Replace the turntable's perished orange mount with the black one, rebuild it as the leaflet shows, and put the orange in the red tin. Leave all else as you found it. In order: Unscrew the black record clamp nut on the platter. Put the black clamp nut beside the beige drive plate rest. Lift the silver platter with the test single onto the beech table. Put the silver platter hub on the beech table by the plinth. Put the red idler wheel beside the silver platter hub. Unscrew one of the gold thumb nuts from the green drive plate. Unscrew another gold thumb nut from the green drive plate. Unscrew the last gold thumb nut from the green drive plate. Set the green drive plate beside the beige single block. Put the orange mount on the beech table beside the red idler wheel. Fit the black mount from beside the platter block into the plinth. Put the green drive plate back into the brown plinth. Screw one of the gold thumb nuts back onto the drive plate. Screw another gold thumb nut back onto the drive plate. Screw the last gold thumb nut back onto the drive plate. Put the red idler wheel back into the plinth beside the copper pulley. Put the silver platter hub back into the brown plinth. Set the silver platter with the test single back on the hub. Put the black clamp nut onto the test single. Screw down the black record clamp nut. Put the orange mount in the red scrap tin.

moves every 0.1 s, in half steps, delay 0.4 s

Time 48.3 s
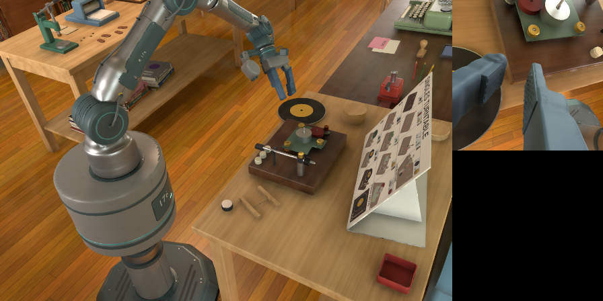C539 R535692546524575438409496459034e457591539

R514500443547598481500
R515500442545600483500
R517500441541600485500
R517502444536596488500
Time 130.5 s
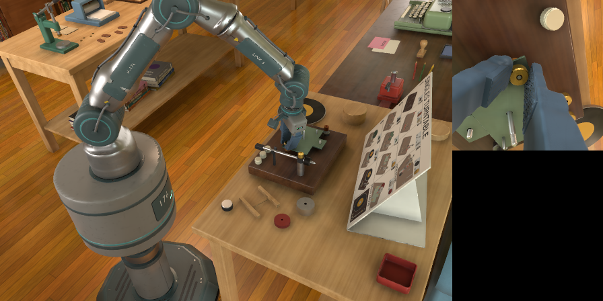C539 R530707506490597521456476587018e465580490

R494506486499378502500
R497506486499378502500
R500506486499378501500
R501506487498380501500
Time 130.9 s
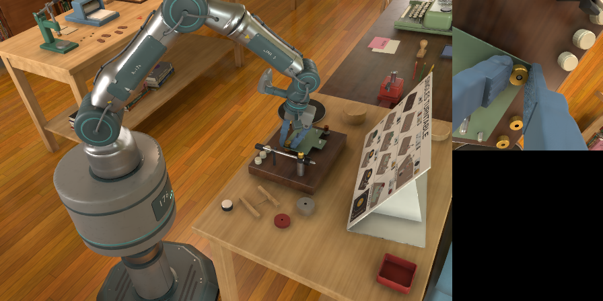C539 R529707504477597502403476509018e470585495

R505506490498380501500
R507506491498378500500
R509506493500378502500
R508506496499382502514
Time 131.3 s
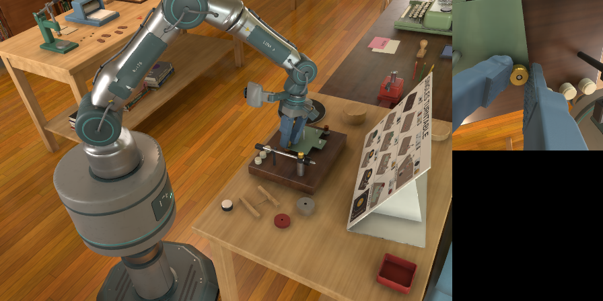C539 R530707501484597483432476431018e468583500

R505504496497418501505
R501502496497468500511
R493498495500534500500
R485498494500588500500
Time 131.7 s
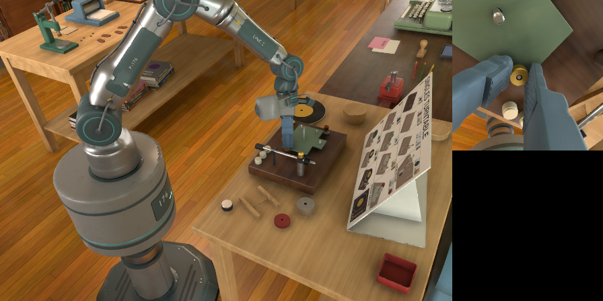C539 R532707500500597477500477403018e464580502

R483500497500614500500
R485502504499622502500
R487502505499624502500
R487504506500622502500
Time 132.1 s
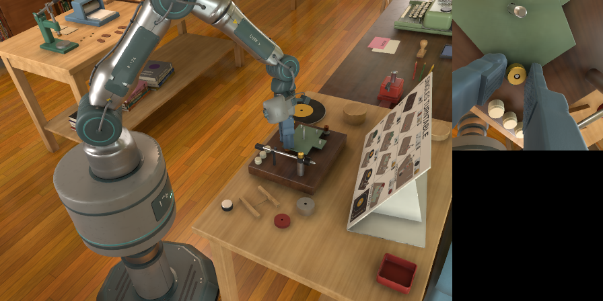C539 R532706500502597476506476403028e462578501

R489504509500622502500
R492504509501622502500
R494504510501622502500
R497502511501624501500
